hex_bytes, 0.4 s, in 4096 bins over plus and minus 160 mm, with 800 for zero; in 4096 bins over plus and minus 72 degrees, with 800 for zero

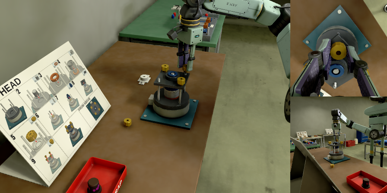R 147 449 899, 0 100 0, 50 0 -87, 26. Base. Camera 643, 0 55 84, 100 1 0

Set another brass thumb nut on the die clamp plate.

7FE800873800800800D90800800800
